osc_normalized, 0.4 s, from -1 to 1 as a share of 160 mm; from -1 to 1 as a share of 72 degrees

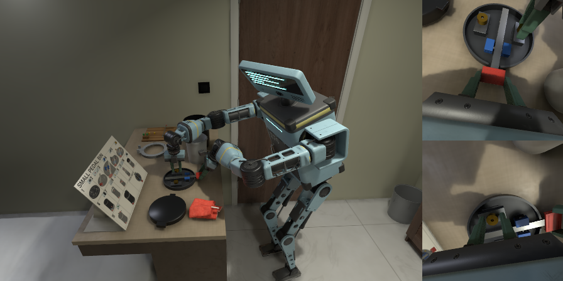R 661 -154 928, 0 -1 -100, -97 26 -1, 31. L 535 -80 919, 57 -11 -82, -20 -98 0, 49. Base. Camera 746 1022 1773, -21 -84 -50, -96 27 -5

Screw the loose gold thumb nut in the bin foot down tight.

[0.001, -0.001, 0.002, 0.002, 0.005, 0.706, 0.44, 0.000, 0.000, 0.000, 0.000, 0.000, 0.000, 0.29, 0.000, 0.000, 0.000]
